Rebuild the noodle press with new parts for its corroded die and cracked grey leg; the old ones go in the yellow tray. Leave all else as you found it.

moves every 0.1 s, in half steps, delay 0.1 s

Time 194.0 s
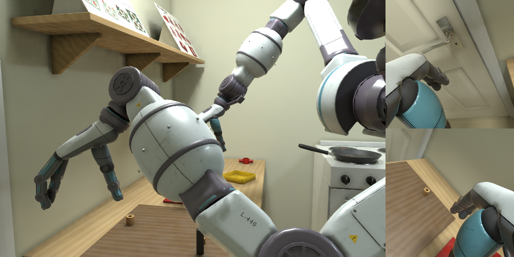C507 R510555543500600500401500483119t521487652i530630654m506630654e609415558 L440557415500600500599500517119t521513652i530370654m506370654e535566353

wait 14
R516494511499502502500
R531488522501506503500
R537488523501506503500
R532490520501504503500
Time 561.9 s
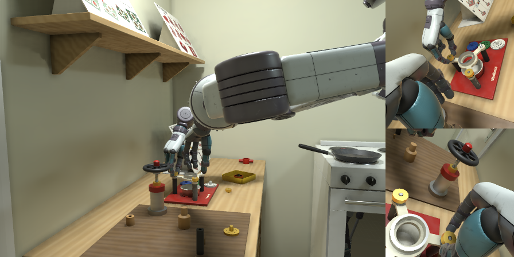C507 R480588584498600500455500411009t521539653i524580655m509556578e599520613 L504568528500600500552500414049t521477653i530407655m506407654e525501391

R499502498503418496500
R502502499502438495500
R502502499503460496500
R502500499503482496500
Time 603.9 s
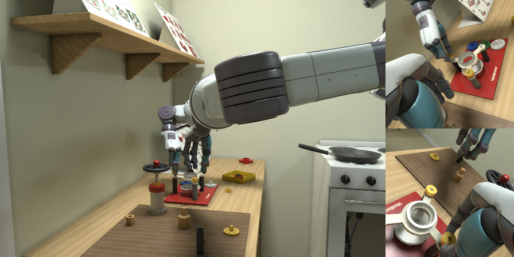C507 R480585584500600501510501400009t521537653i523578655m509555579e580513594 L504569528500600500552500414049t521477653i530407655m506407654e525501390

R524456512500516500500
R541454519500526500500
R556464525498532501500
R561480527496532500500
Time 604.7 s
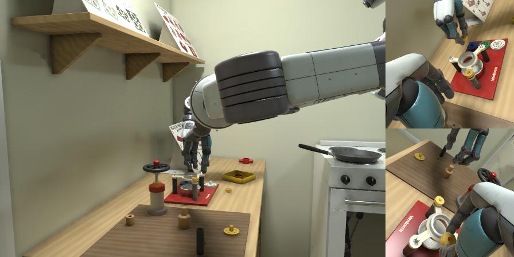C507 R499577594500600501475501403009t521537653i523578655m509555579e609515623 L504568528500600500552500414049t521477653i530407655m506407654e525501390

R567512535498526501500
R565512534497526499500
R565514534497528499500
R566514533498528501500e591492537
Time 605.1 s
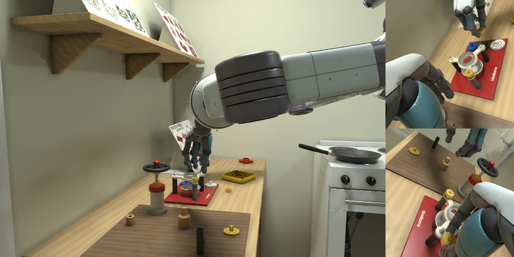C507 R515580602500600501453501412009t521537653i523578655m509555579e634517636 L504568528500600500552500414049t521477653i530407655m506407654e525501390

R565512534500526500500e590486535
R565512534500526500500e584486529
R565514534498528501500e584488524
R563506535498528501500
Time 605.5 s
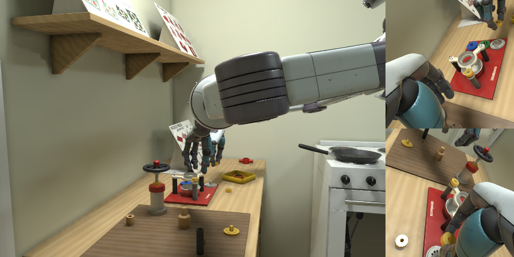C507 R528583609500600501436501423009t521537653i523578655m509555579e653513642 L504568528500600500552500414049t521477653i530407655m506407654e525501390

R561516532498526501500
R555526524498526501500
R542538517500526500500
R529548508500524500500
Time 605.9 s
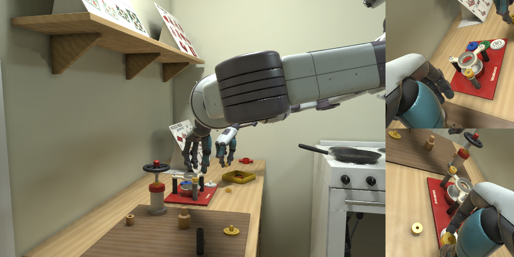C507 R539587614499600500424500435009t521537653i523578655m509555579e665511645 L504569528500600500552500414049t521477653i530407655m506407654e525501390

R521560501500522500500
R517568498500522500500
R514562497500522500500
R514552497500518500500e511504499
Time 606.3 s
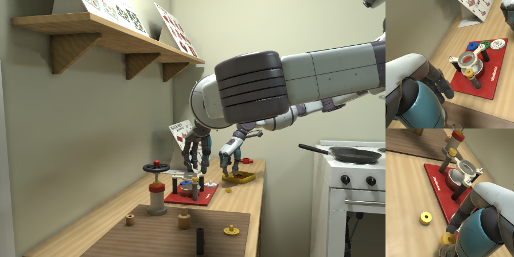C507 R543600615500600500414500449009t521537653i523578655m509555579e671513645 L504569528500600500552500414049t521477653i530407655m506407654e525501390

R511538499501512502500
R506524499501508502500
R503514496
hold
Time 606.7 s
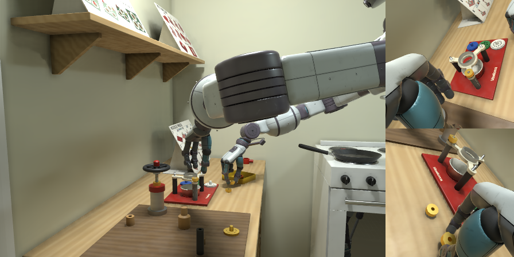C507 R546607614500600500410500456009t521537653i523578655m509555579e673515644 L504569528500600500552500414049t521477653i530407655m506407654e525501391

hold
hold
R501500502
R501504502
R501508502
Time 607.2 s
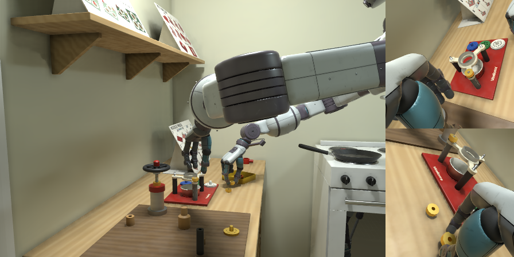C507 R545608614500600500410500456009t521537653i523578655m509555579e673515644 L504568528500600500552500414049t521477653i530407655m506407654e525501391

R500510500
R498508501
R498508501
R500508500
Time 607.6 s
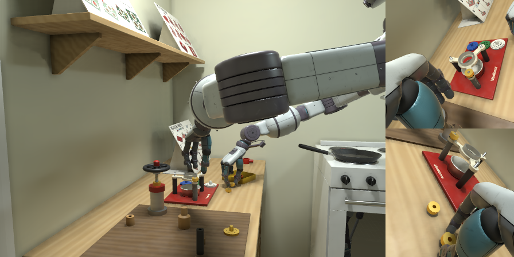C507 R545610615500600500410500456009t521537653i523578655m509555579e672516644 L504569528500600500552500414049t521477653i530407655m506407654e525501391

R499510498
R499510498
R500500500
hold
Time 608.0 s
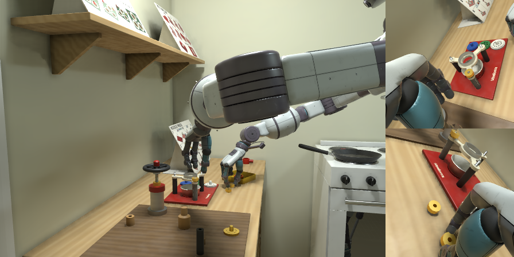C507 R545611614500600500410500456009t521536653i524577654m509555579e672516644 L504568528500600500552500414049t521477653i530407655m506407654e525501391

hold
hold
hold
Rt503512497m500501500
Rt503511497i502488497
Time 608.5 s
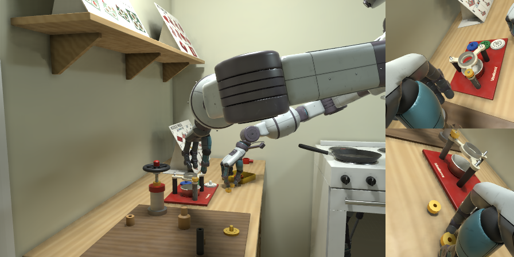C507 R545611614500600500410500456009t522536653i524577654m509555579e672516644 L504569528500600500552500414049t521477653i530407655m506407654e525501391

Rt501505499i501494499
Rt499500500i500500499m500499500
Ri500501500
Rt499500500
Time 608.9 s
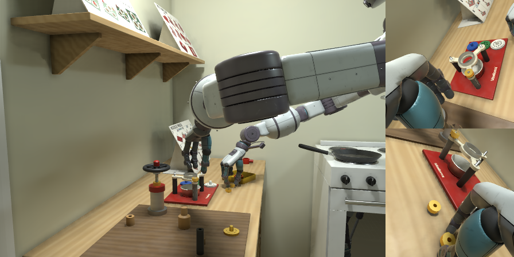C507 R545611614500600500410500456011t522535653i523579654m509555579e672516644 L504569528500600500552500414049t521477653i530407655m506407654e525501391

Rt499499500i500501500
Ri500501500
Rt500495500i499506500m500500502
Rt500494500i499508500m500499507
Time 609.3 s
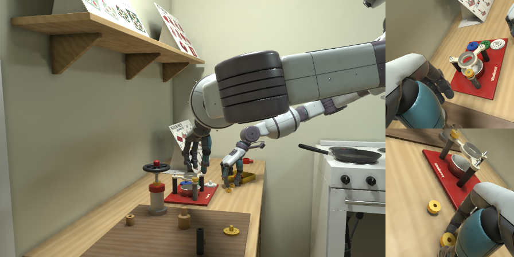C507 R545611614500600500410500456014t521533653i523581654m509555579e672516644 L504569528500600500552500414049t521477653i530407655m506407654e525501391

Ri499508500m500500507
Rt500499500i499506500m500500508
Rt500501500i499501500m500500507
Ri500499500m500500506
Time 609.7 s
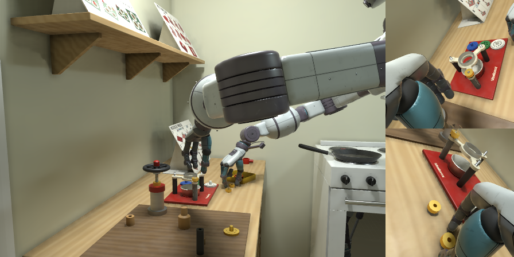C507 R545611614500600500410500456022t521529653i522589654m509554588e672516644 L504569528500600500552500414049t521477653i530407655m506407654e525501391

Rt500506499i500496499
Rt501511498i501491499m500500497
Rt501514497i502488498
Ri501490498m500500496 Lt500502501i499497501m500501500
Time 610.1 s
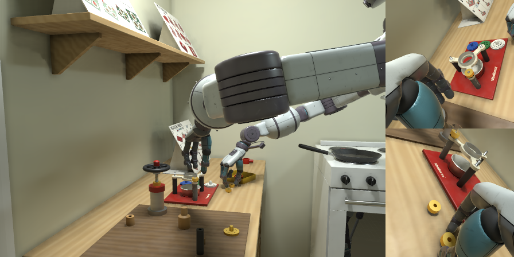C507 R545611614500600500410500456011t522537652i523582654m509554590e672516644 L504569528500600500552500414049t521477653i530407655m506407654e525501391

Rt500509498i501491498m500500496 Lt500510502i498488502m500513493
Rm500500496 Lt500523501i495476501m501531473
Rt501509498m500500496 Lt500530499i493474499m502535450
Rt501510498i501491498m500500496 Lt500526497i494477496m502522454
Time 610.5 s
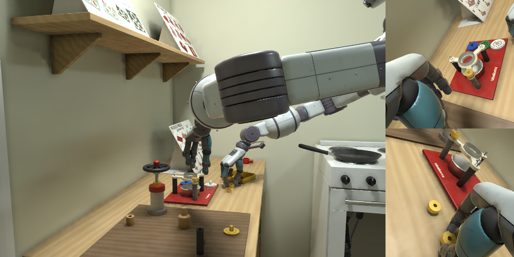C507 R545611614500600500410500456008t522539652i523580654m509554584e672516644 L504568528500600500552500414068t521499655i525383656m507439624e525501391

Rt501511498m500500496
Ri501490498m500500496 Lm501501488
Rm500501497 Lm500500494
Rt501511497i502488497
